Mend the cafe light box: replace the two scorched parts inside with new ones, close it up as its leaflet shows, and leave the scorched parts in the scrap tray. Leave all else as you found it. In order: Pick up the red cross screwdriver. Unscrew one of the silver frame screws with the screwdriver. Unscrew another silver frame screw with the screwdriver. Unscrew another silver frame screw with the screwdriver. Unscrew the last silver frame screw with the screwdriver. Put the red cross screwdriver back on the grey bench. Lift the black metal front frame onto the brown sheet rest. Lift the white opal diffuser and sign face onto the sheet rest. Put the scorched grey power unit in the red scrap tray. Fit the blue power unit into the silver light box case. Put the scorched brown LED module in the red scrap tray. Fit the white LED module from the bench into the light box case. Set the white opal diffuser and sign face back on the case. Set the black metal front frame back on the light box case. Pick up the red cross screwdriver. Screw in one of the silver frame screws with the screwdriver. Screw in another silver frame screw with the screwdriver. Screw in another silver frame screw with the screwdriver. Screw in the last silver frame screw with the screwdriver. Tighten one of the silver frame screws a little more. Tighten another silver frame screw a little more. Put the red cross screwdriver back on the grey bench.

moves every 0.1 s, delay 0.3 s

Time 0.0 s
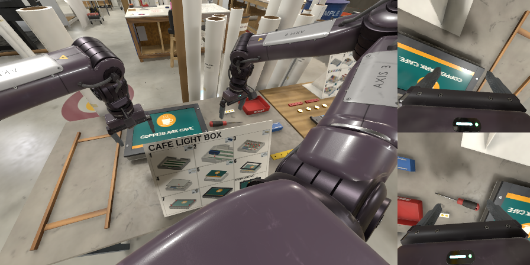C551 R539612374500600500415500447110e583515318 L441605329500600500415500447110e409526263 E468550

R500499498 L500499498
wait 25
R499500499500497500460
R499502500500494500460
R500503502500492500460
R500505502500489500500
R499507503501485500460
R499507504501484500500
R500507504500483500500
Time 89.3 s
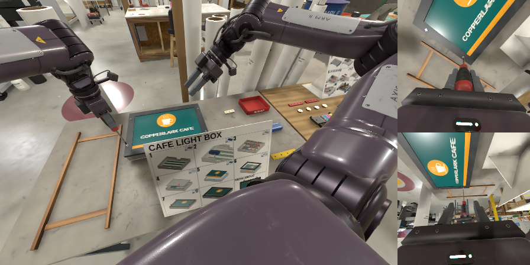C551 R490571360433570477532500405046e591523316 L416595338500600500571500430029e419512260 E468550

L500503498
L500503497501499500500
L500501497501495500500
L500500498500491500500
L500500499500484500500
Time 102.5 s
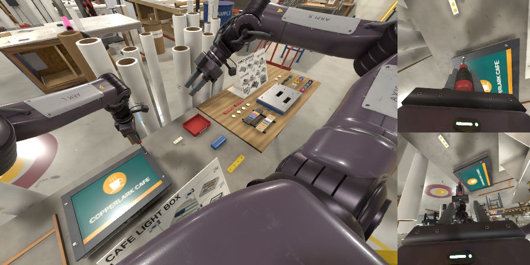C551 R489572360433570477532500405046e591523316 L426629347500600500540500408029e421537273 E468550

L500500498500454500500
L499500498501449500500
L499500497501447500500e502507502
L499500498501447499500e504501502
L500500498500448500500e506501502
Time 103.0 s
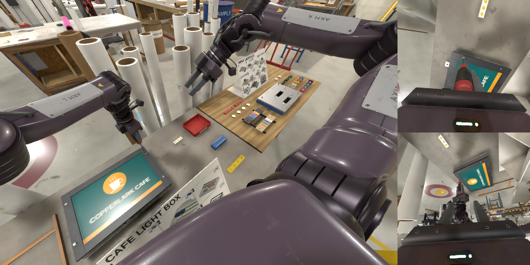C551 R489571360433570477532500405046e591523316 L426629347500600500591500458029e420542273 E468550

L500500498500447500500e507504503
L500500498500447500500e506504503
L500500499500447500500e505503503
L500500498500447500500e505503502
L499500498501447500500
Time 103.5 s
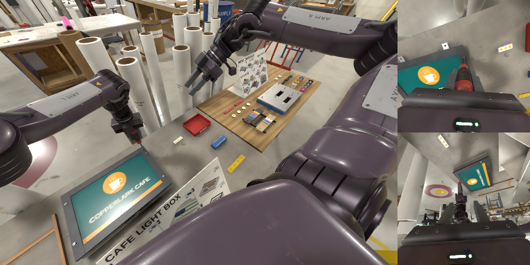C551 R489571360433570477532500405046e591523316 L425629347501600500578500563029e421542273 E468550

L499500498501448500500e503503502
L498500498501447500500e504499502
L499500498501447500500e504500502
L499500498501447500500e503503501
L499500498500447500500e504504502
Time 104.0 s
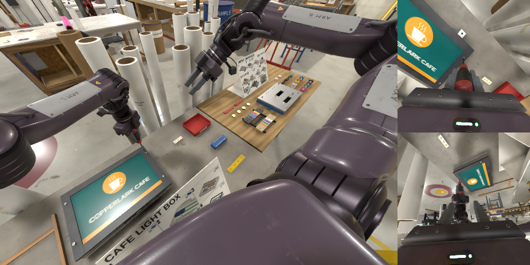C551 R489571360433570477532500405046e591523316 L425629347501600500488500599029e421542273 E468550

L499500498500447501500e504503502
L499500498501447501500e503501502
L499500497501447500500e502501501
L499500497501447500500e502502501
L499500497500448500500e503504501
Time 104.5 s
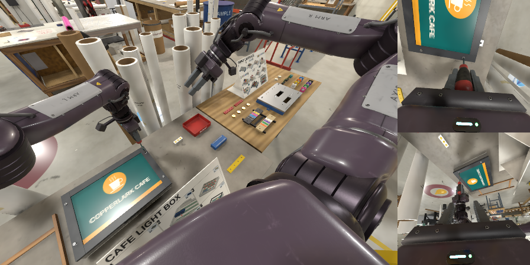C551 R489572360433570477532500405046e591523316 L425629347500600500410500543029e421543273 E468550

L499500498500452500500e504503502
L500500498500456501500
L500500498500464501500
L500500497501472500500
L499500497501480500500
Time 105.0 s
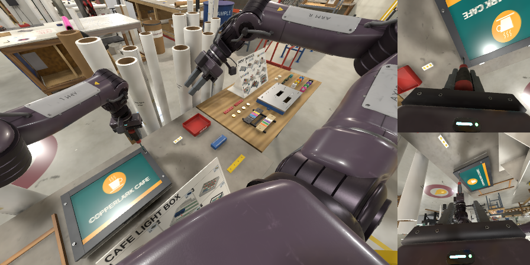C551 R489571360433570477532500405046e591523316 L425629346500600500412500453029e420543273 E468550

L499500497501487500500
L499500497500493500500
hold
hold
hold
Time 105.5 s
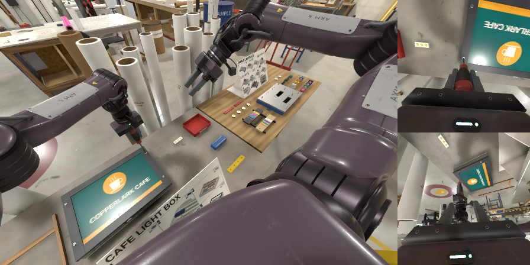C551 R489571360433570477532500405046e591523316 L425629346501600500433501426029e419545273 E468550

L499497497
L499495497
L499492498
L501493498501501501500
L501495497501505500500
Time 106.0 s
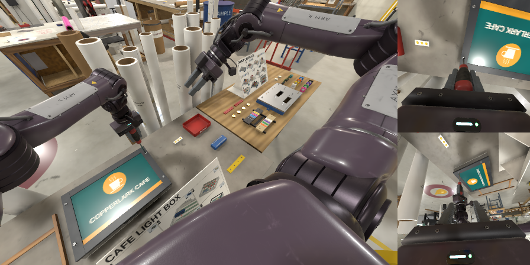C551 R489571360433570477532500405046e591523316 L425628346500600500433500425029e420545273 E468550

L500498497500510500500e507494502
L499499497500516500500
L500499497500523500500e508493502
L500499497500531500500
L500499498500539500500
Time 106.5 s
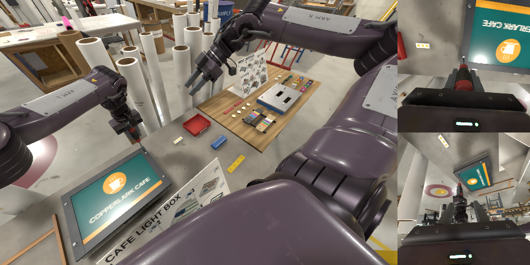C551 R489571360433570477532500405046e591523316 L425626347500600500423500436029e420541273 E468550

L500498498500545500500
L500499497500549500500
L499499497501551500500
L500499497501551500500e505497502
L500498498500551501500e505503503
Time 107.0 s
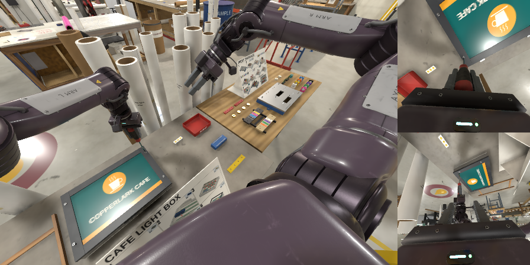C551 R489571360433570477532500405046e591523315 L425626347500600500402500517029e422536272 E468550

L500499498500551501500
L500500498500551500500e505503502
L500499498500551500500e503504502
L500500497500551500500e503504502
L500499497501552500500e504503502
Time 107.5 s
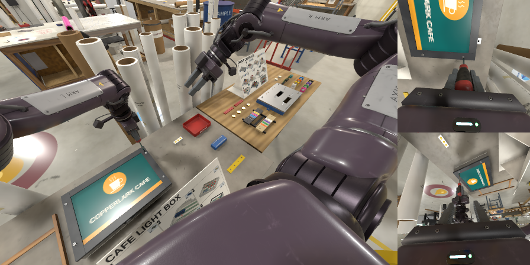C551 R489571360433570477532500405046e591523316 L425626347500600500451500587029e422534272 E468550

L501499497500552500500e504505502
L500499497500551500500e504503503
L500500497500551500500e503503503
L500500497501551500500e503503502
L500499497501551500500e504502502
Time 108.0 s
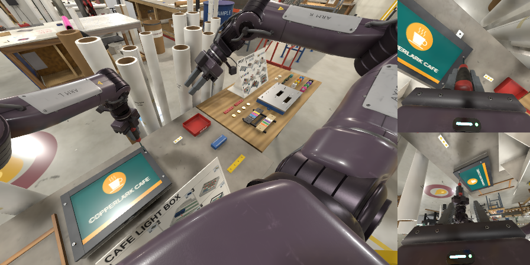C551 R489571360433570477532500405046e591523316 L425626347500600500545500589029e422535272 E468550

L500498497500552500500e504502502
L500498497500552500500e504503503
L500500497500551500500e504504502
L499500497501547500500e504503502
L499499498501542500500e504503502
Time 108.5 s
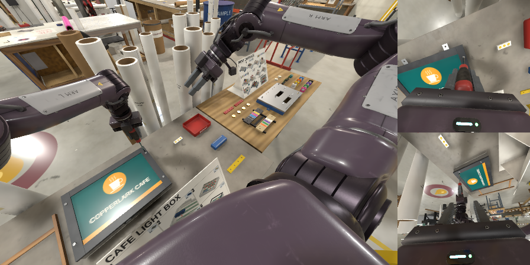C551 R489571360433570477532500405046e591523316 L426626347501600500599499512029e422535272 E468550

L499498497500535500500e504504503
L500498497500527500500
L500499497500519500500
L500500497500513500500e504505503
hold
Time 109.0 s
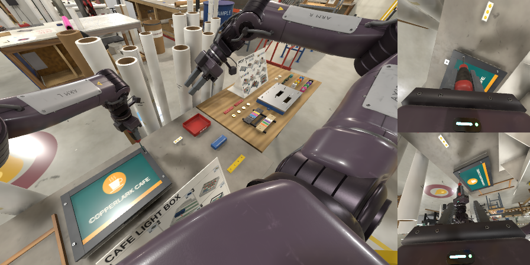C551 R489571360433570477532500405046e591523315 L426626347500600500582500442029e422534272 E468550

L499499497500501500500
hold
hold
hold
L500499498
hold
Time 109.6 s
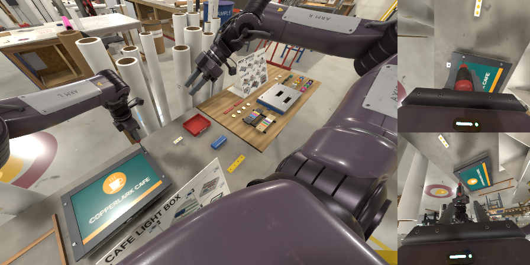C551 R489571360433570477532500405046e591523316 L426626346500600500575500433029e422534272 E468550

L501501498
L501502498
L500503498
L499503497
L499503497
L500502497
L500502497
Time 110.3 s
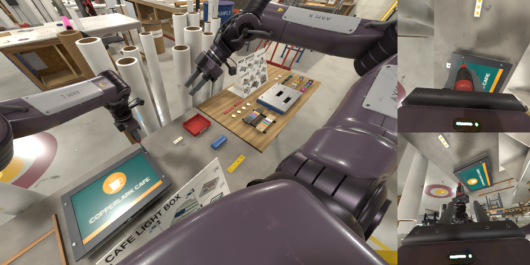C551 R489571360433570477532500405046e591523315 L426627347500600500575500433029e422535272 E468550

L500501498501498500500
L500500498500494500500
L500500498500487500500
L500500498501480500500
L500500498501473500500
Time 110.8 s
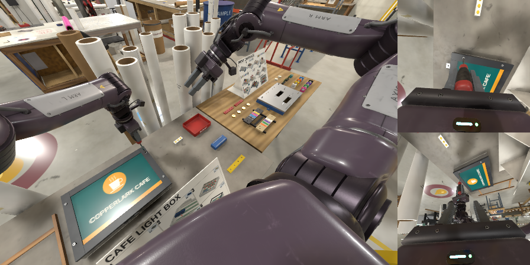C551 R489571360433570477532500405046e591523316 L426628347500600500576500435029e422536273 E468550

L500500499501465500500
L500500499500458499500
L500500499501452499500
L500500498501449500500e501509502
L500500498501449500500e502504502
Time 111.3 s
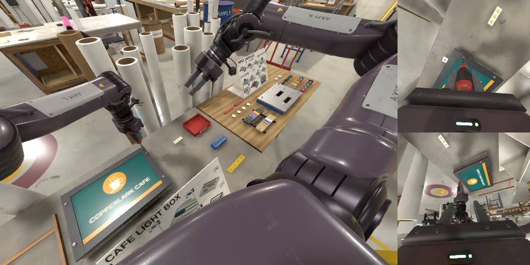C551 R489571360433570477532500405046e591523316 L426628347500600499599500489029e422540273 E468550

L499500498501449499500e503503501
L500500498501449499500e504504502
L500500498501449500500e504504502
L499500498501448500500e504502502
L499500498501448500500e504501502
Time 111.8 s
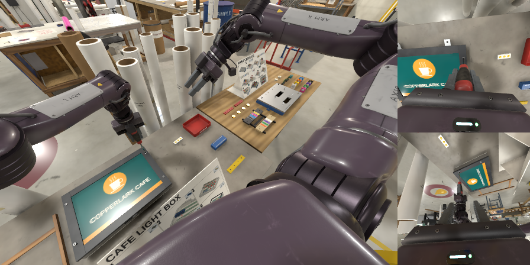C551 R489571360433570477532500405046e591522316 L425628347501600500572500569029e421542274 E468550

L499500498501449500500e504501502
L499500498501449500500e504503502
L499500498501448500500e504503502
L499500498501448500500e504502502
L499500498501449500500e504502501
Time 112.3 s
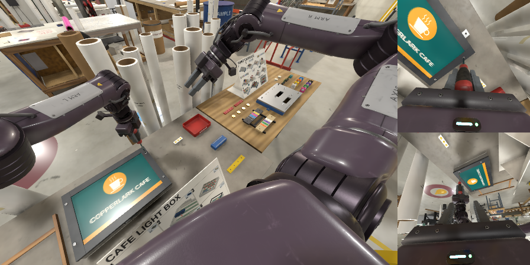C551 R489571360433570477532500405046e591523316 L425629347500600500482500598029e421542274 E468550

L499499498501449500500e503503501
L500499498501448500500e503503502
L499499498501448500500e504501502
L499499498501449500500e504502502
L500499498501451500500e503503502
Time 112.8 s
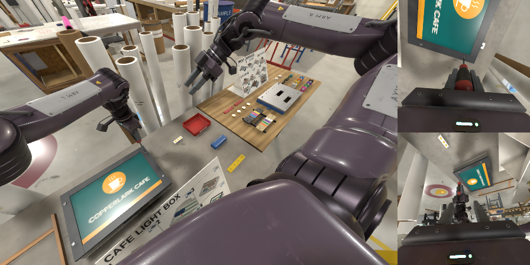C551 R489570360433570477532500405046e591522316 L425628347500600500408500540029e421541273 E468550

L500499498501455500500e503501502
L500499498501461500500
L500499498501469500500
L499500497501477500500
L500500497501484500500
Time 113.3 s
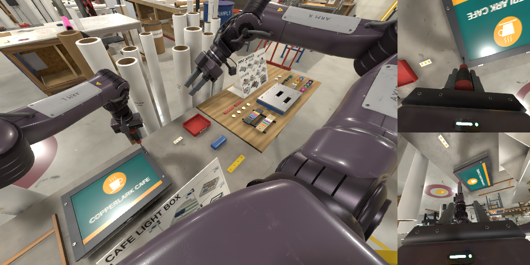C551 R489571360433570477532500405046e591523316 L426629346500600500416500446029e421543273 E468550

L500500498501491500500
hold
L500500498500499500500
hold
hold
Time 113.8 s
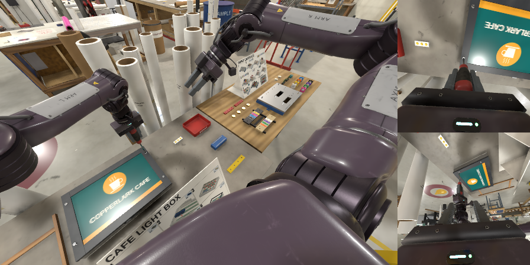C551 R489571360433570477532500405046e591523316 L426629346500600500433500426029e420544273 E468550

hold
L499497497
L499495498501500500500
L499493498
L500493497500501500500
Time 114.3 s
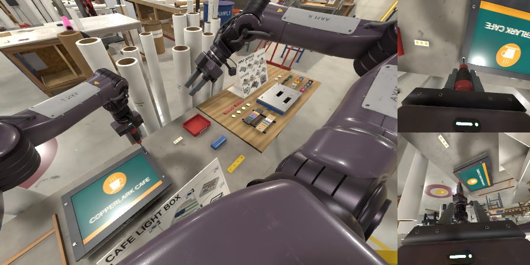C551 R489571360433570477532500405046e591523316 L426628346500600500433500426029e420544273 E468550

L500494497500504500500
L500497497500509500500
L500499497500517500500e506496502
L500499497500524500500
L500499497500532500500
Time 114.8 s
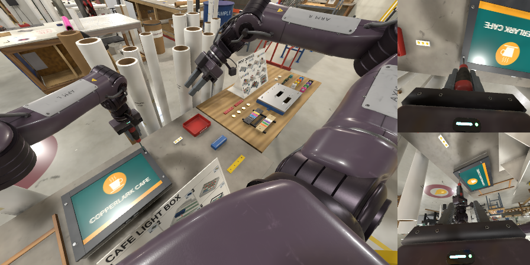C551 R489571360433570477532500405046e591523316 L425626347500600500430500429029e420543273 E468550

L500499497501538500500
L500499498501544500500
L499499497500549500500e510491502
L500498497500551501500
L500498497500551501500
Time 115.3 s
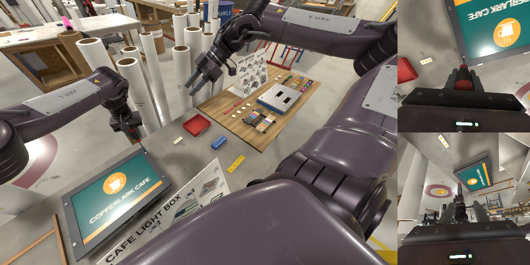C551 R489572360433570477532500405046e591523316 L425626347500600501402500479029e420539272 E468550

L500499498500551500500e505501503
L500500498500551500500e503507503
L500501497500551500500e504505502
L500499498500551500500e505504502
L500498498501551500500
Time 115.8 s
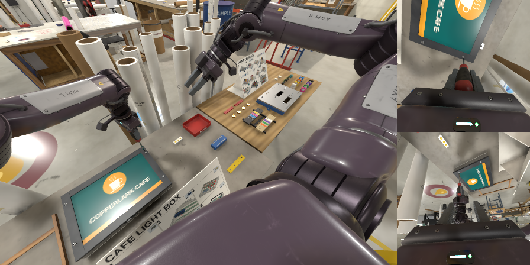C551 R489572360433570477532500405046e591523316 L425626347500600500427500569029e422535272 E468550

L501499497500552500500e504503502
L500499497500552501500e504507503
L500500498500551500500
L500500498500551500500e504503502
L500499497501552500500e502505502
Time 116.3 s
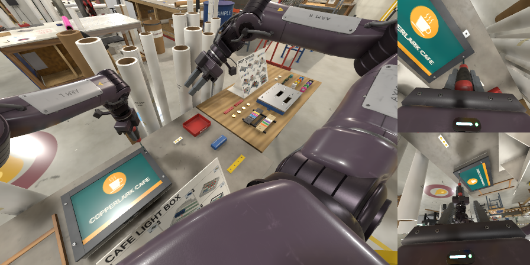C551 R489571360433570477532500405046e591523316 L426625347500600500517500599029e422534272 E468550

L500499496500552500500e502504502
L500499497500551500500e503503503
L500499497500551500500e504502502
L500500496500551500500e503502501
L500499497501547500500e503503501
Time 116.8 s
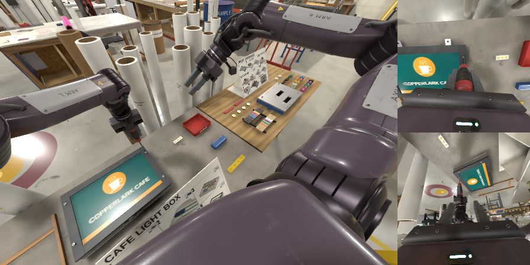C551 R489571360433570477532500405046e591523316 L426626347500600500591500540029e422535272 E468550

L499499498501542500500e503503502
L499499497500535500500
L500498497500527500500e504503503
L501500497500519500500
L500500497500512500500
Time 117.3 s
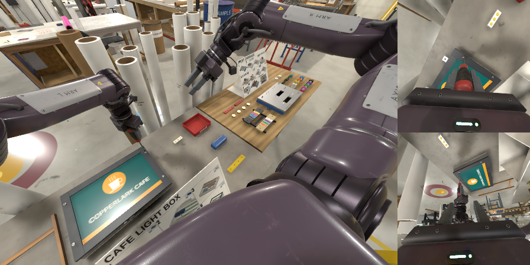C551 R489571360433570477532500405046e591523315 L426626347500600500587500450029e422533272 E468550

L500499497500507500500
hold
hold
hold
hold
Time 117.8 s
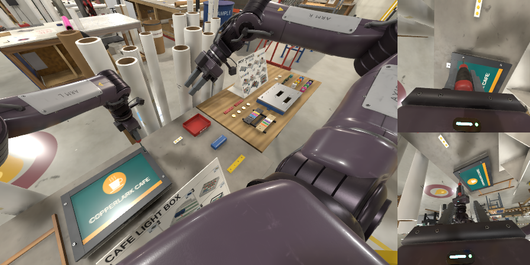C551 R489571360433570477532500405046e591523315 L426626346500600500574500433029e422533272 E468550

L499500497
hold
L499502497
L499503498
L499503498
L500503498
L500503498
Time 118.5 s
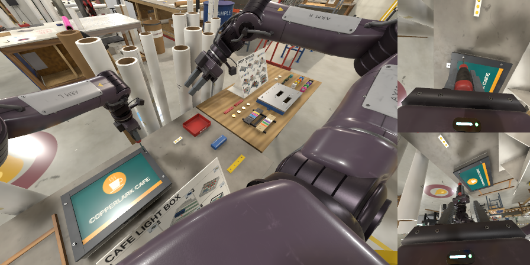C551 R489571360433570477532500405046e591523316 L426627346500600500574500433029e422534272 E468550

L499502497500499500500
L499501497500496500500
L499501497500491500500
L500501498500483500500
L500500498500476500500
